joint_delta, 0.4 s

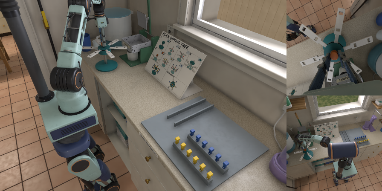R joints -51 45 8 62 -6 74 65, 387 509 196, 0 0 -100, 13 99 0, 31. Torso joints 431. Base. Camera -54 -780 793, 40 67 -63, 86 -51 0

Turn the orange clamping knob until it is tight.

R494500487501509498556496 B500500500
